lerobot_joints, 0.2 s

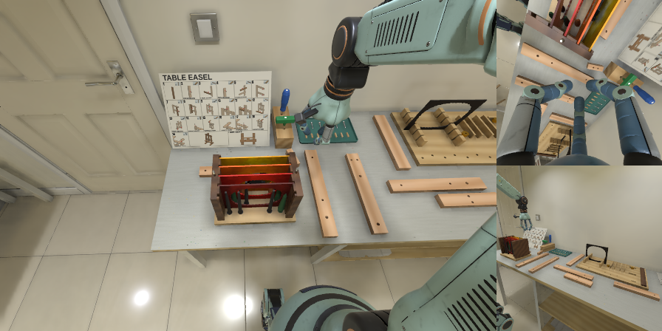R joints -6 7 110 1 53 1, 434 49 304, 8 3 -100, 99 8 8, 25, tips 0 -20 146, 18 11 146, -18 10 147. Torso joints 302. Base. Camera 40 213 742, 54 3 -84, 5 -100 0
{"j1.pos": -5.9, "j2.pos": 6.9, "j3.pos": 109.5, "j4.pos": 0.6, "j5.pos": 53.1, "j6.pos": 0.6, "grip.pos": 18, "thumb_x.pos": 0.0, "thumb_y.pos": -20.4, "thumb_z.pos": 146.3, "index_x.pos": 17.9, "index_y.pos": 10.5, "index_z.pos": 146.4, "middle_x.pos": -17.6, "middle_y.pos": 10.3, "middle_z.pos": 146.8, "t1.pos": 302.5, "forward.pos": 0.0, "left.pos": 0.0, "turn_left.pos": 0.0}

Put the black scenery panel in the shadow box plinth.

{"j1.pos": -1.2, "j2.pos": 9.2, "j3.pos": 105.5, "j4.pos": 0.7, "j5.pos": 54.4, "j6.pos": -3.8, "grip.pos": 18, "thumb_x.pos": 0.0, "thumb_y.pos": -20.4, "thumb_z.pos": 146.9, "index_x.pos": 18.1, "index_y.pos": 10.5, "index_z.pos": 146.3, "middle_x.pos": -17.7, "middle_y.pos": 10.4, "middle_z.pos": 146.8, "t1.pos": 302.5, "forward.pos": 0.1, "left.pos": 0.1, "turn_left.pos": 0.0}
